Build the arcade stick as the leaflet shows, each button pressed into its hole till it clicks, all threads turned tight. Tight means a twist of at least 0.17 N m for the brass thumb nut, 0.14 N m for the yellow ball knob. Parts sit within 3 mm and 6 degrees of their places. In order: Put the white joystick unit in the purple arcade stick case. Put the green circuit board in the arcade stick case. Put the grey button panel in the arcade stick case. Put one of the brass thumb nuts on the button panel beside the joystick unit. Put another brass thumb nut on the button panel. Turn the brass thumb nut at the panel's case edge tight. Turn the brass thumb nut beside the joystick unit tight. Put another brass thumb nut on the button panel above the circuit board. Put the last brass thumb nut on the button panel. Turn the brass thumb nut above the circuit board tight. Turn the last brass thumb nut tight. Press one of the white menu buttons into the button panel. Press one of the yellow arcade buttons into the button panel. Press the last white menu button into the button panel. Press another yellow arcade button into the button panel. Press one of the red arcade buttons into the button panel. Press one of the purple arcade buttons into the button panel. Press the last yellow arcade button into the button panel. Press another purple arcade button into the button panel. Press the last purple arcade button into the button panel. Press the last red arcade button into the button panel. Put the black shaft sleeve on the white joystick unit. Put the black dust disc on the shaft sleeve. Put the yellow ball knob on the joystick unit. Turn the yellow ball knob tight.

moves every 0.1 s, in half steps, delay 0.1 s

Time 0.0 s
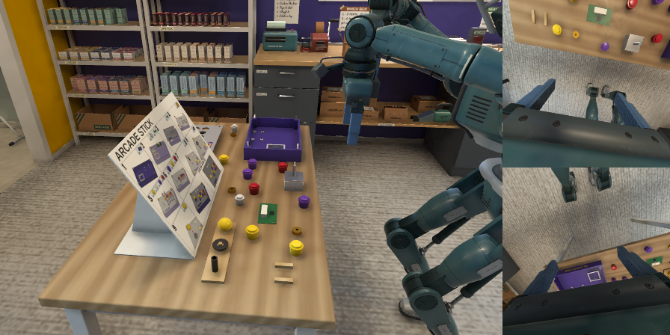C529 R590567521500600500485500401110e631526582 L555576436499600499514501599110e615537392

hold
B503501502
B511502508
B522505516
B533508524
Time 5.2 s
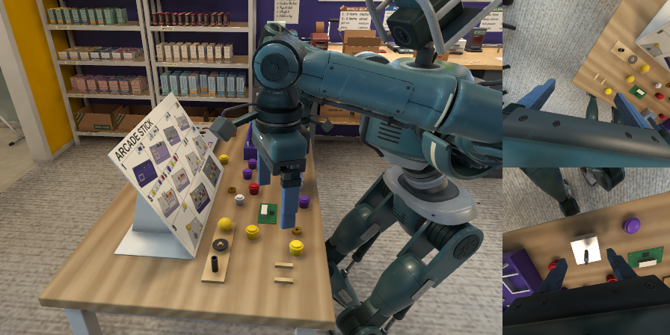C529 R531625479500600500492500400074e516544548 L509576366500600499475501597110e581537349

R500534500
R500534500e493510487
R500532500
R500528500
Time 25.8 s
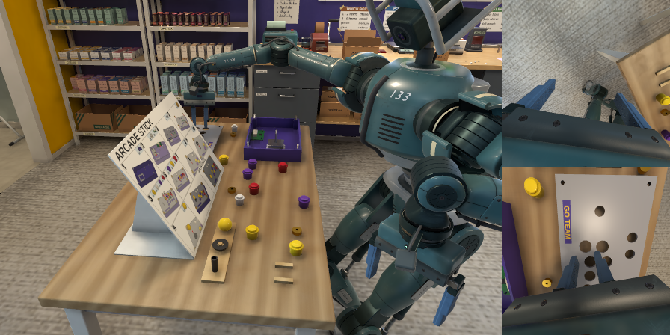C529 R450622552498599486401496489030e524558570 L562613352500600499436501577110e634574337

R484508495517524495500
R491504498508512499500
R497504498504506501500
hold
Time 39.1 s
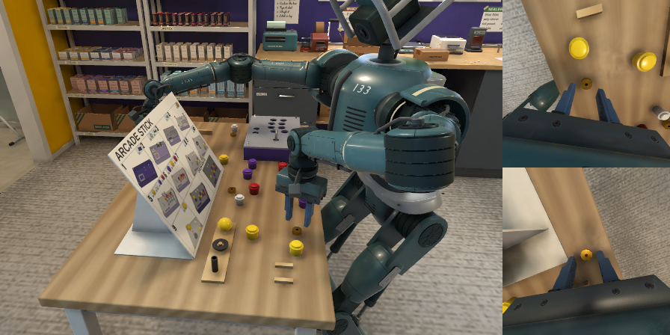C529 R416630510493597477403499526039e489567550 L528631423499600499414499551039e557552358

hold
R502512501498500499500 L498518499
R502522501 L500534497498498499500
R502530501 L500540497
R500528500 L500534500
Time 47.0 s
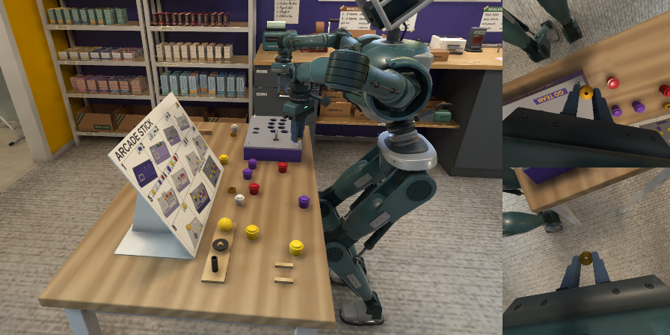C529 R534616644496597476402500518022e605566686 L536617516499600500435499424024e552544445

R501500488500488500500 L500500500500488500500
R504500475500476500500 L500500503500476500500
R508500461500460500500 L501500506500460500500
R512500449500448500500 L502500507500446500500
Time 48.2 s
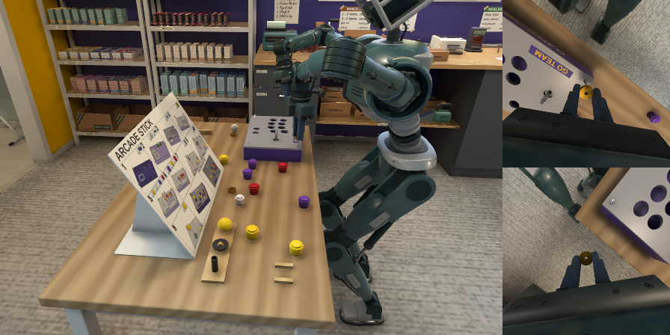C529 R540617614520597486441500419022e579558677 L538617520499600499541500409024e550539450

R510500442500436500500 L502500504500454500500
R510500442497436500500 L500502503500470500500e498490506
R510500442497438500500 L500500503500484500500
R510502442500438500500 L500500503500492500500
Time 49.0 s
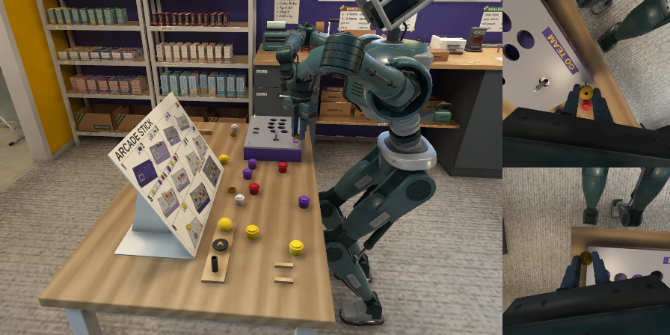C529 R544617591524597507526500404022e555555657 L538617521499600499564500423024e550537451

R501500486499484502500
R502500494500494500500
R501500498500498500500
hold
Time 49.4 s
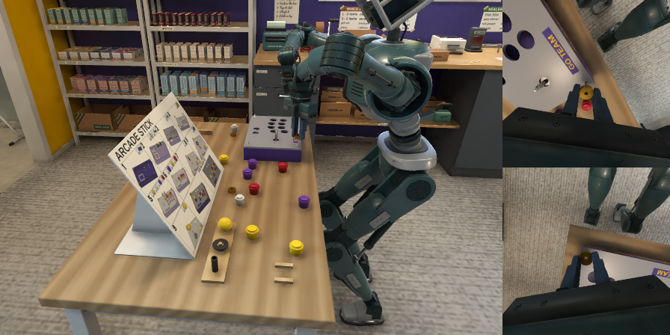C529 R544617589523597508534500406022e554555655 L538617521499600499564500423024e550537451

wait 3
R500502500 L500502500
R498506499 L500506500
R498510499 L500510500
R499512502 L501512498
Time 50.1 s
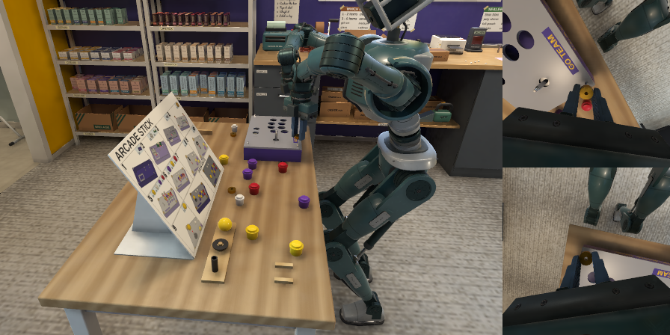C529 R544618589523597508534500406022e553555655 L538618521499600499564500423024e549538451

R499512502 L501512498
R500510500 L500512500
R500510500 L500512500
R500512500 L500510500
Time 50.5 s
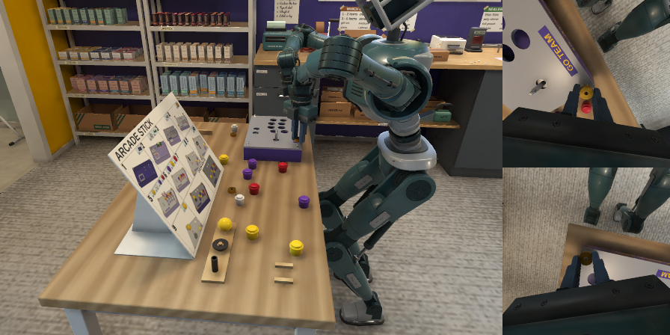C529 R544620589523597508534500406022e553557655 L538621520499600499564500423024e548539452

R500512500 L500510500
R500510500 L500510500
R500510500 L500512500
R500512500 L500512500
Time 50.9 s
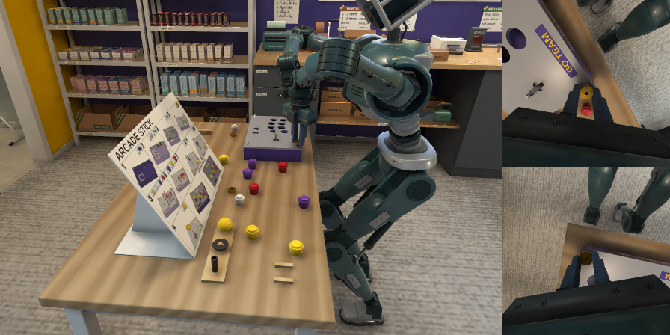C529 R544623589523597508534500406022e553558655 L538623520499600499564500423024e547540452

R500510500 L500508500
hold
L500502500
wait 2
R500502500500500500511
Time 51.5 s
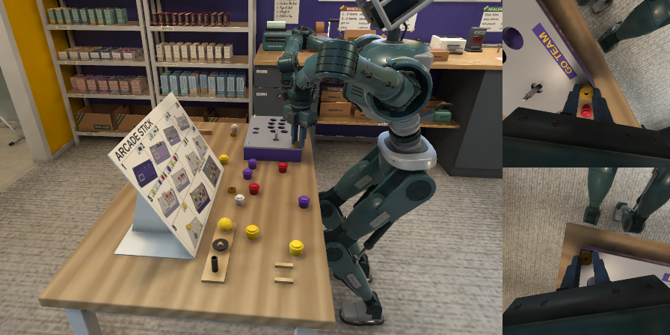C529 R544624589523597508534500406022e552559655 L538624520499600499564500423024e547540452

hold
hold
hold
R500500500499500502500
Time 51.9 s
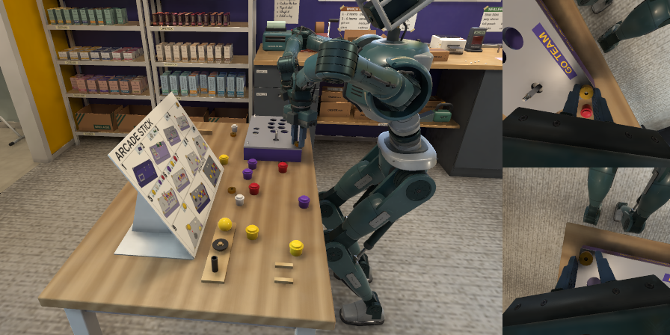C529 R544624589523597508534500406033e552559655 L538624520499600499564500423024e547540452

R500500500495500509500
R500500500494500518500
R500500500492500527500
R500500500492500527500
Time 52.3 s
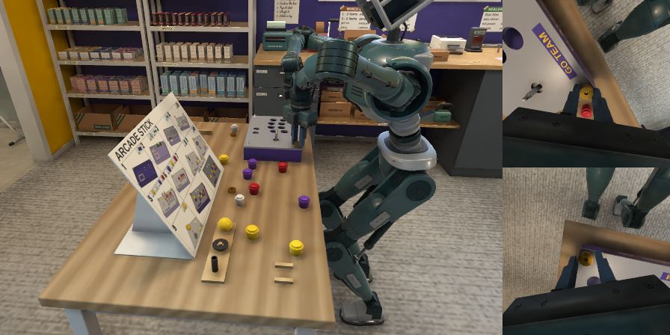C529 R544624589511599504534500406033e555558658 L538624520499600499564500423024e547540452

R500500500491500521500e520492520
R500500500494500513500
hold
hold
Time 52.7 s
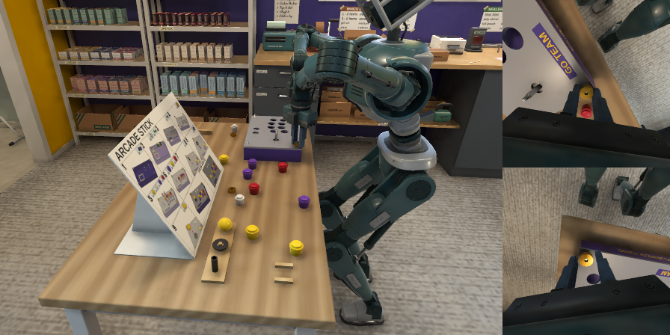C529 R544624589500600500534500406033e558557661 L538624520499600499564500423024e547540452

hold
R499500502500500500467
hold
hold
hold
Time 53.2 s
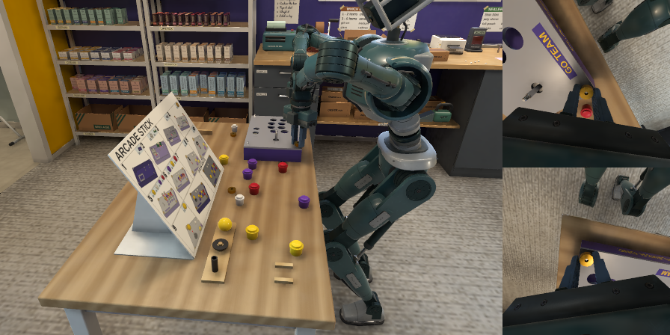C529 R544624589500600500534500406023e558557661 L538624520499600499564500423024e547540452

hold
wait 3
R500500500500542500500 L500502500500542500500
R500500500500584500500 L500502500500586500500e499508494
R500500500500598500500 L500502500500604500500
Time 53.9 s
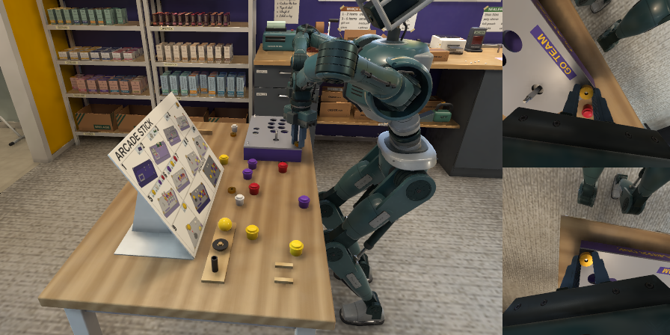C529 R544624589500600500513500401022e558557661 L538624521499600499546499411023e547541452

R500500500500600500500e500494497 L500502500500604500500
R500500500500600500500 L500502500501604498500
R500500500500600500500e501492498 L500502500500604500500e498508496
R500500500500600500500 L500502500500606500500
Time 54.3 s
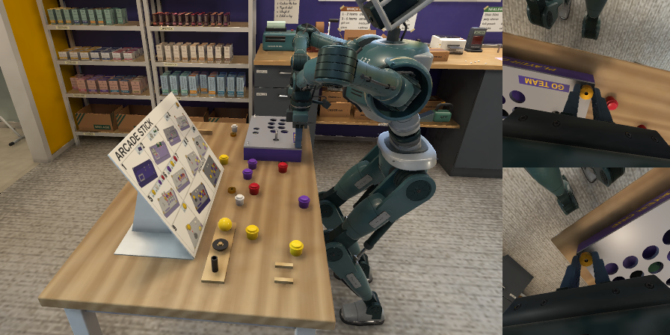C529 R544624589500600500443500418022e558556661 L538624521499600499471499404023e547543451

R500500500500602500500 L499502502500606500500
R500500500500602500500e501492498 L500502500500604500500e498508499
R500500500500600500500 L500502500500604500500
R500500500500600500500 L500502500500604500500
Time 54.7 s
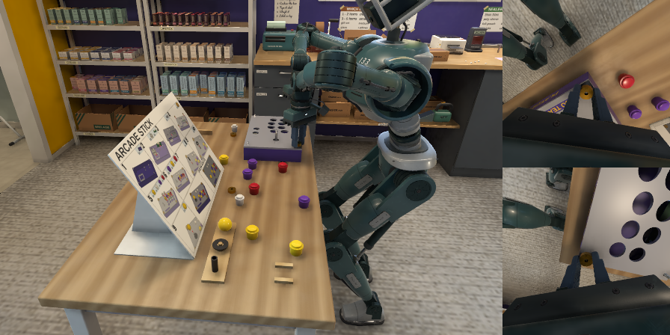C529 R544625589500600500402500479022e558555661 L538625521499600499412499452023e546545450

R500500500500600500500e501492498 L500502500500604500500e497508498
R500500500500600500500 L500504500500604500500
R500500500500600500500 L500504500500604500500
R500500500500602500500 L500504500500604500500e500506497
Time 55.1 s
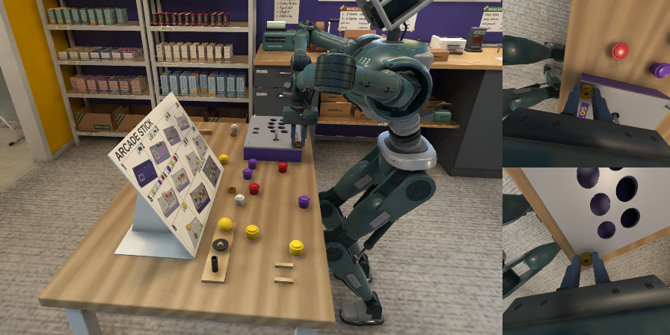C529 R544625589500600500414500551022e558554660 L538625521499600499404499527023e546547449

R500500500500602500500e501492498 L500504500500604500500
R500500500500600500500 L500504500500604500500
R500500500500600500500 L500504500500604500500
R500500500500600500500e501490498 L500504500500604500500e498508499
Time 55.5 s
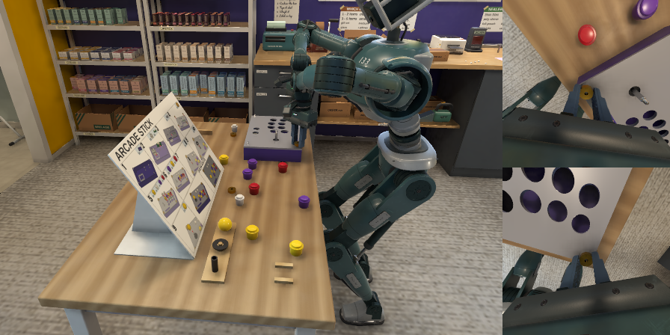C529 R544625589500600500472500596022e558553660 L538625521499600499450500587023e546549449

R500500500500600500500 L500504500500604500500
R500500500500600500500 L500504500500604500500
R500500500500602500500e501492498 L500504500500604500500e498506499
R500500500500602500500 L501504498500604500500
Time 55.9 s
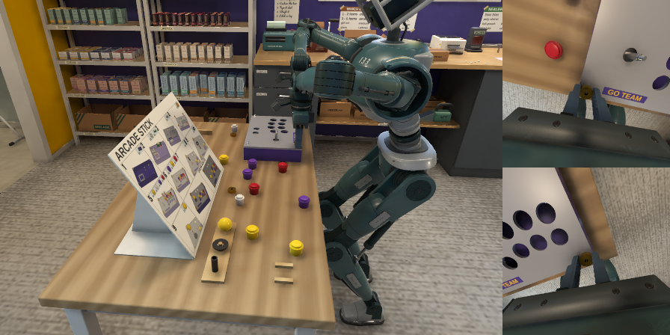C529 R544625589500600500544500590022e558551660 L538625521499600499525501597023e546550448

R500502500500600500500 L501504498500604500500
R500502500500600500500e502490497 L501504498500604500500e498506499
R499502502500594500500 L501504498500598500500
R499502502500560500500 L501504498500562500500
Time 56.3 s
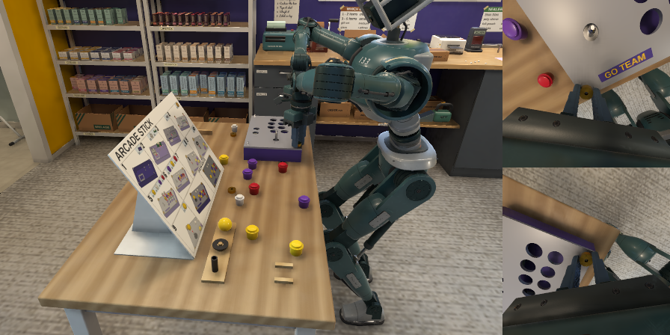C529 R544625589500600500590500544022e559549659 L538625521499600500580501560023e546551448

hold
L501504498500504500500
hold
hold
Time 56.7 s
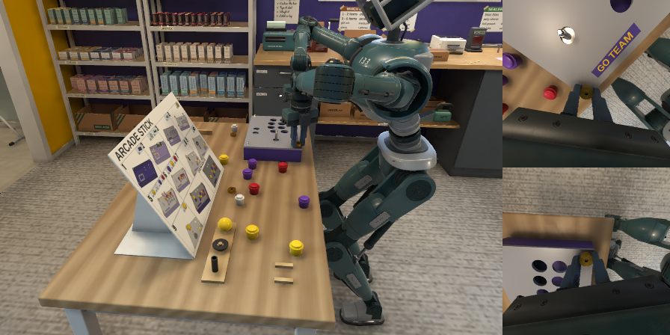C529 R544625589500600500598500519022e559549659 L538625521499600500594501535023e546551448

L500500500500500500500
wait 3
R500500500500500500510 L500500500500500500510
hold
hold
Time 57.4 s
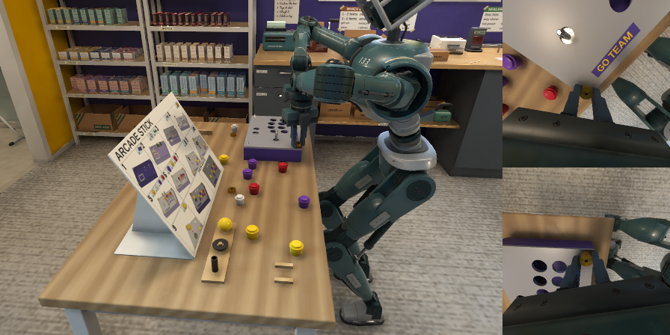C529 R544625589500600500598500519030e559549659 L538625521499600500594501534027e546552448

hold
R500500500500496500500 L500500500500496500500
R500502500500462500500 L500502500500460500500
R500502500500418500500 L501504498500416500500
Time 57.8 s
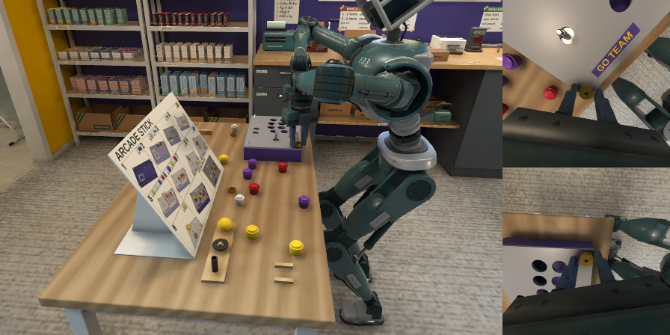C529 R544625589500600500597500523032e559549659 L538625521499600500592501539033e546552448

R500500500500394500500 L501502498500394500500e502492501
R500498500500390500500 L500500500500388500500
R500500500500388500500e498502499 L499500502500386500500
R498500499500386500500 L500502500501388498500
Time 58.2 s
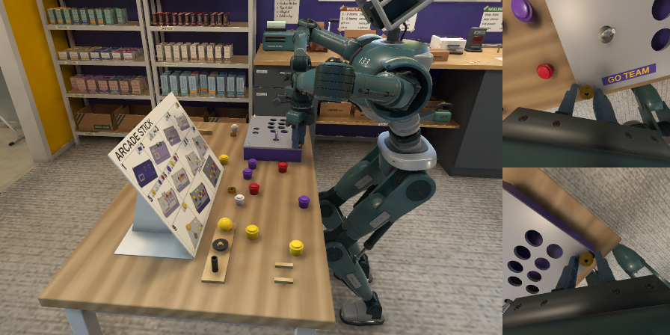C529 R544625589500600500554500584032e558551660 L538625521499600499538501592033e546550448

R498500499500386500500 L500500500501388498500e502494501
R500500500500388500500 L500500500500388500500
R502500501499388502500 L499500502500388500500e501488506
R500500500499388502500 L500500500500386500500
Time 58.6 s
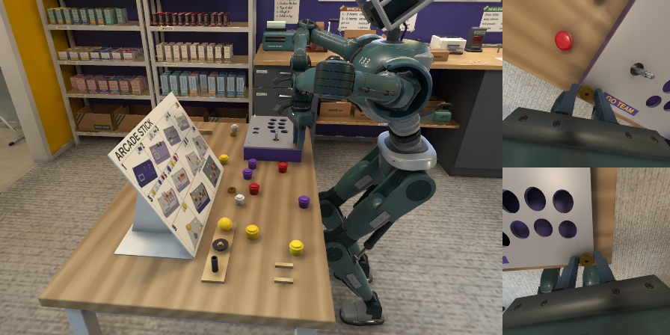C529 R544625589500600500473500596032e558553660 L538625521499600499457500590033e546549449

R500500500500388500500e500502500 L500500500500386500500
R500500500500388500500 L500500500500388500500
R500500500500388500500 L500500500500388500500e500490503
R500500500500386500500 L500500500500388500500
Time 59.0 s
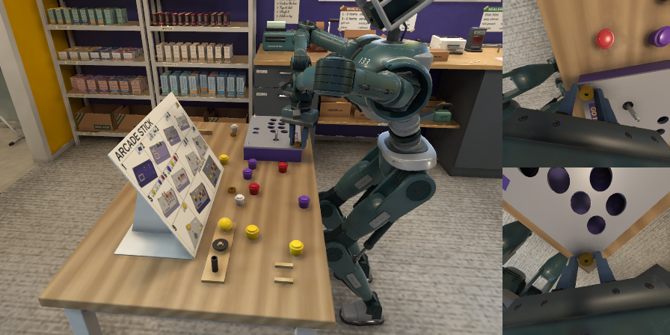C529 R544625589500600500411500545032e558554660 L538625521499600499404499528033e546547449

R500502500500386500500 L500500500500388500500
R500502500500388500500e500504500 L499500502500388500500e500490503
R500500500500388500500 L499500502500388500500
R500498500500388500500 L500500500500386500500e502488504
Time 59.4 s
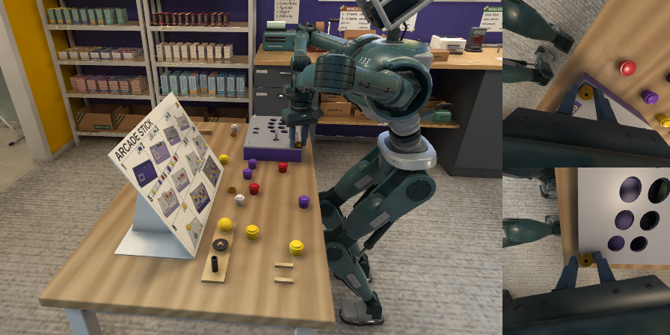C529 R544625589500600500407500463032e558555661 L538625521499600499415499448033e546546450

R500500500500388500500 L501500498500386500500
R500500500500388500500 L500500500500388500500
R500500500500386500500e500502500 L500500500500388500500e502488504
R499500502500388500500 L500500500500388500500
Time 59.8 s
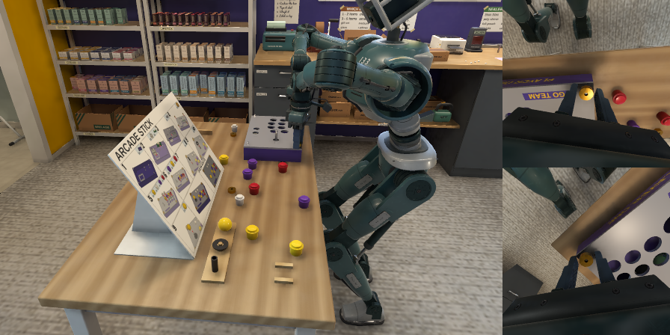C529 R544625589500600500465500406032e558557661 L538625521499600499482499402033e546544451

R500500500500388500500 L500500500500388500500
R500500500500388500500e498504499 L500500500500388500500e503486505
R500500500500388500500 L500500500500388500500
R500500500500390500500 L500498500500390500500
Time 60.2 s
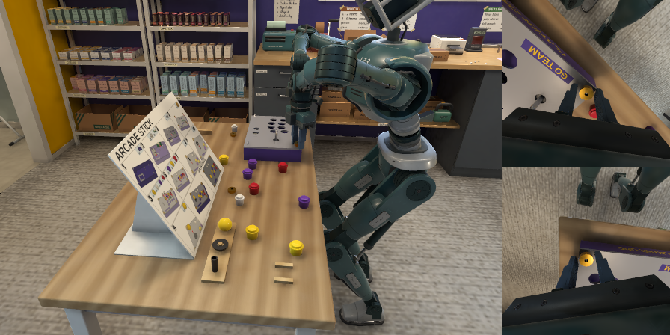C529 R544625589500600500546500411032e558558661 L538625520499600499561500420033e547541452

R500502500500420500500 L500500500500420500500
R500500500500458500500 L500500500500458500500
R500500500
R500500500500496500500e500492497
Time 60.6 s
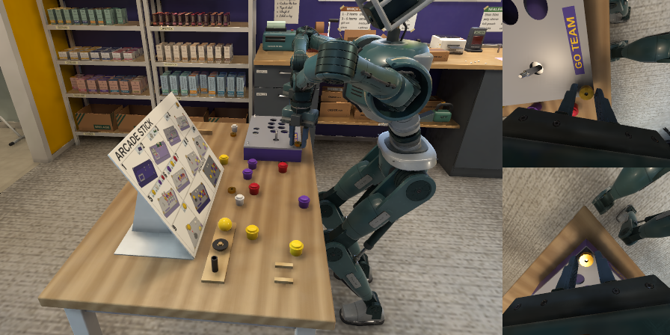C529 R544625589500600500583500444032e558559662 L538625521499600499591501459033e547540452

R500500500500500500468 L500500500500500500468
hold
R500500500
hold
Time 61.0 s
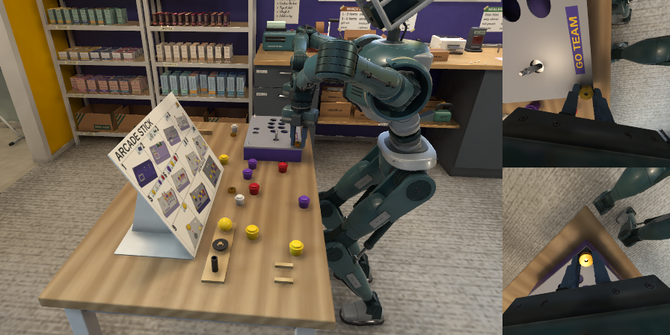C529 R544625589500600500583500444023e558558661 L538625521499600499591501459023e547540452

R500500500502502501500 L500500500500502500500
R500500500502536501500 L500500500500536500500e500498500
R500500500500578500500 L500500500500578500500
R500500500500600500500 L500500500500600500500
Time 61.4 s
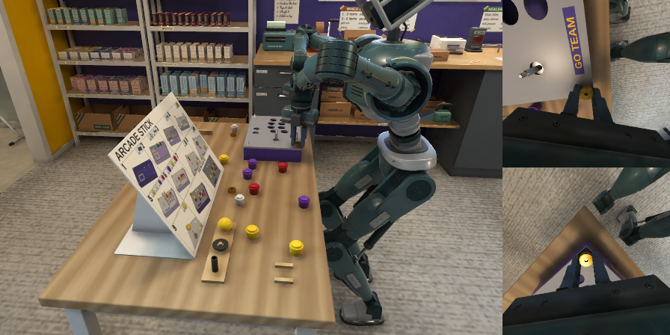C529 R544625589500600500571500430022e558558661 L538625521499600499582501443023e547541452

R500500500500604500500 L500500500500604500500e498510496
R500500500500606500500 L500502500500606500500
R500500500500606500500e501492498 L500502500500606500500
R500500500500606500500 L500502500500606500500
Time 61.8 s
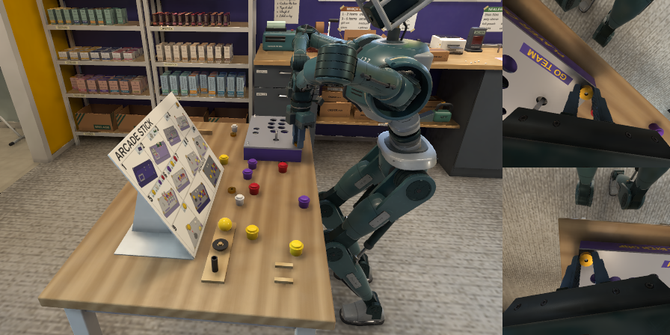C529 R544625589500600500501500400022e558557661 L538625521499600499518500402023e547543451

R500500500500606500500 L500502500500606500500e498506499
R500500500500606500500 L500502500500606500500
R500500500500606500500e500492497 L500502500500606500500
R500500500500606500500 L500502500500606500500
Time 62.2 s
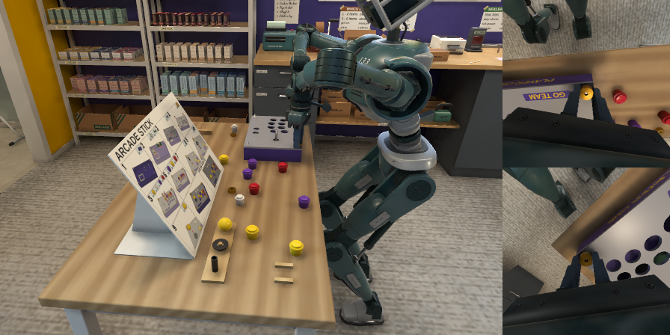C529 R544625589500600500430500429022e558556661 L538625521499600499443499418023e546545450

R500500500500606500500 L500502500500606500500
R500500500500606500500e500492497 L500502500500606500500e500506497
R500500500500606500500 L500502500500606500500
R498502499500606500500 L500502500500606500500
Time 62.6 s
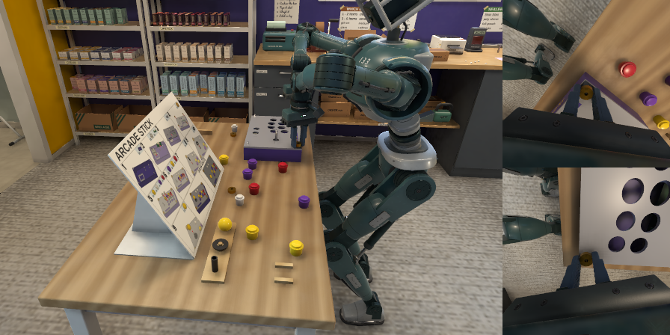C529 R544625589500600500400500499022e558555661 L538625521499600499402499482023e546547450

R498502499500606500500 L500502500500606500500e500506497
R498502499500606500500e500490497 L500502500500606500500
R498502499500606500500 L500502500500606500500
R498502499500606500500 L500502500500606500500
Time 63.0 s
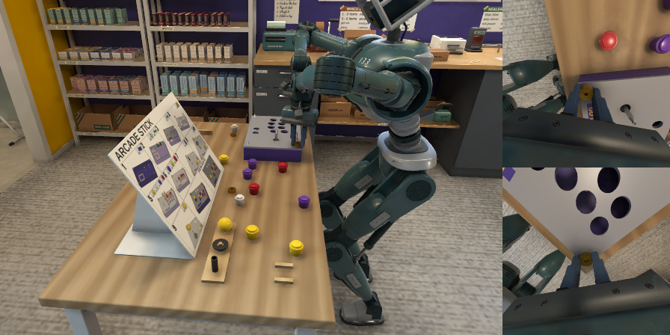C529 R544625589500600500422500563022e558554660 L538625521499600499413500549023e546548449

R498502499500606500500 L500502500500606500500e500508497
R498502499500604500500e500490497 L500502500500606500500
R498502499500606500500 L500502500500606500500
R498502499500606500500 L500502500500606500500
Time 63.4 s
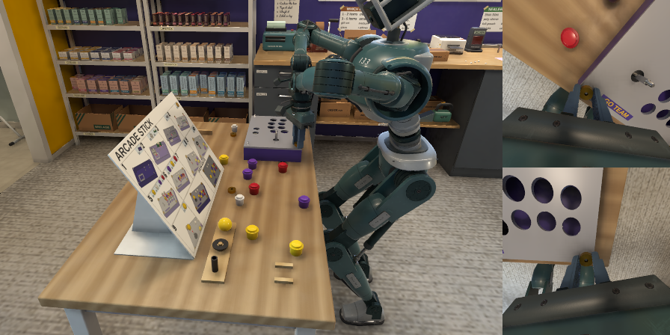C529 R544625589500600500499500600022e558552660 L538625521499600499483501598023e545550449

R497502500500606500500 L500502500500606500500e500506497
R497502500500606500500e501490498 L500502500500606500500
R499502502500606500500 L500502500500606500500
R499502502500606500500 L500502500500606500500
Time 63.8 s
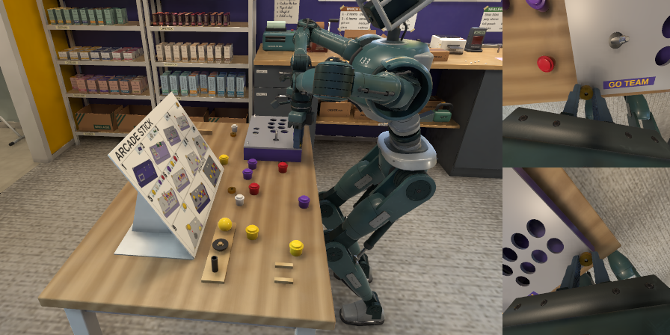C529 R544625589500600500571500571022e558550659 L538625521499600499558501582023e545551448

R499502502500604500500 L500502500500604500500e500502500
R499502502500570500500 L500502500500570500500
R499502502500528500500 L500502500500528500500
R499502502500506500500
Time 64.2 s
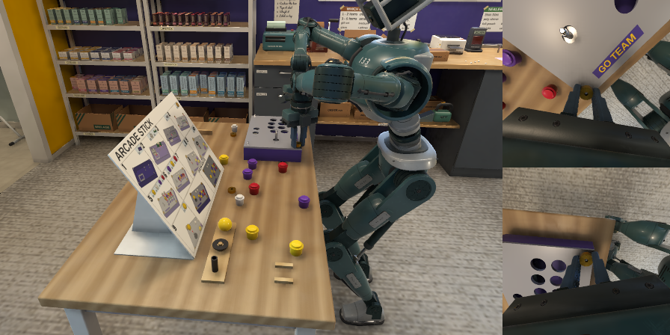C529 R544625589500600500598500518022e558550659 L538625521499600499594501534023e545551448

hold
R499502502500500500510 L500502500500500500510
hold
hold
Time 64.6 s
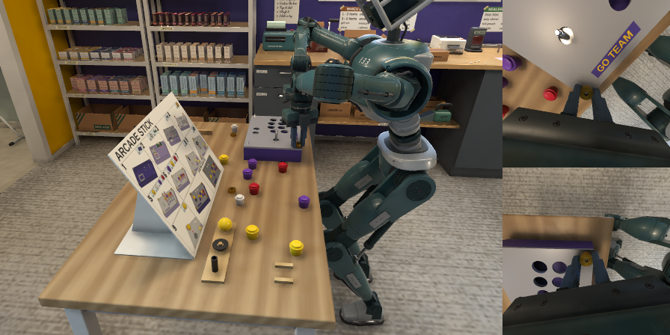C529 R544625589500600500599500517029e558550659 L538625521499600499594501533027e545552448

hold
R501500498500496500500 L500500500500496500500
R501500498500464500500e500496497 L500500500500464500500
R500500500500424500500 L500500500500424500500
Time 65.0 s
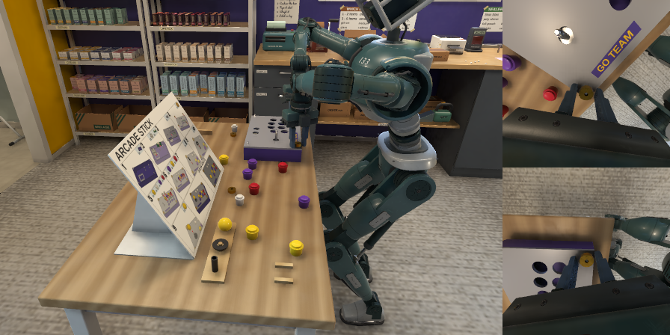C529 R544625589500600500598500521032e558550659 L538626521499600499593501537033e545552448

R500500500500402500500 L500500500500402500500
R500500500500396500500 L500500500500396500500e500492503
R500500500500396500500 L498500499500396500500
R500500500500396500500e500500503 L500498500500396500500
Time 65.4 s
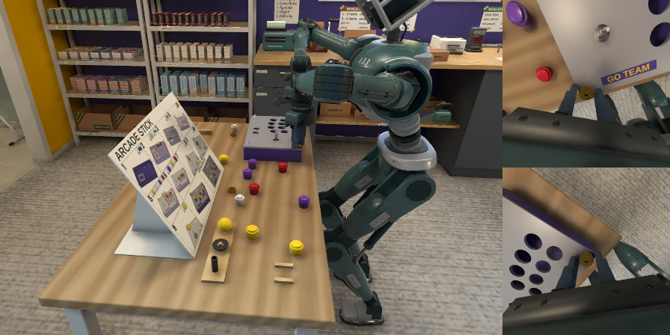C529 R544625589500600500560500580032e558552660 L538625521499600499545501589033e545551448

R500500500500396500500 L500500500500396500500
R500500500500396500500 L500500500500396500500e502492501
R499500502500396500500 L500500500500396500500
R500500500500394500500 L500500500500396500500
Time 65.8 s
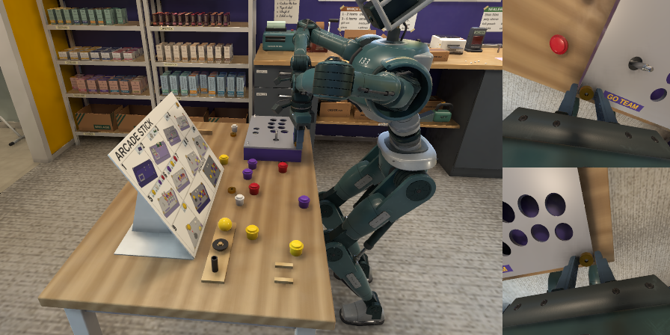C529 R544625589500600500487500599032e558553660 L538625520499600499470501595033e546549449

R500500500500394500500e499504502 L500500500500396500500e502492501
R500500500500396500500 L500500500500394500500
R500500500500396500500 L500500500500396500500
R500500500500396500500e500504503 L500500500500396500500e502492501
